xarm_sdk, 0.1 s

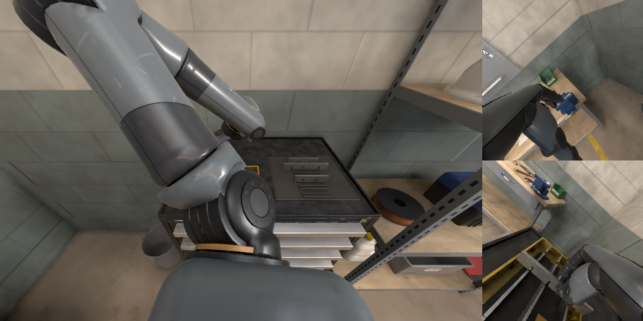R 200 -515 65, 9 -2 -100, 98 17 8, 0, tips 17 39 123, 24 55 124, 6 54 124, -13 42 57. L 498 -41 337, 0 0 -100, -100 0 0, 96, tips 17 13 122, 29 -106 123, 6 -107 125, -18 -107 121. Head -85 39. Camera 58 -85 437, 7 -77 -63, -100 -9 0
right.set_servo_cartesian([200.1, -514.9, 64.6, 175.2, 1.9, 99.6])
right.set_gripper_position(0)
right.move_thumb(16.7, 39.4, 122.5)
right.move_index(24.2, 54.9, 124.3)
right.move_middle(5.6, 53.7, 124.0)
right.move_ring(-13.5, 41.9, 57.1)
left.set_servo_cartesian([498.3, -41.3, 337.4, 180.0, 0.0, -90.0])
left.set_gripper_position(850)
left.move_thumb(16.9, 12.6, 122.0)
left.move_index(29.1, -106.0, 123.5)
left.move_middle(5.6, -106.9, 124.6)
left.move_ring(-18.0, -107.0, 121.0)
head.move(-84.9, 38.9)

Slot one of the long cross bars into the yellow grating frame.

right.set_servo_cartesian([200.2, -514.0, 60.5, 175.3, 1.9, 99.8])
right.set_gripper_position(3)
right.move_thumb(21.8, 72.3, 104.6)
right.move_index(23.2, 36.6, 115.3)
right.move_middle(5.6, 37.6, 114.8)
right.move_ring(-13.2, 41.0, 57.5)
left.set_servo_cartesian([497.9, -41.4, 337.5, 180.0, 0.0, -89.9])
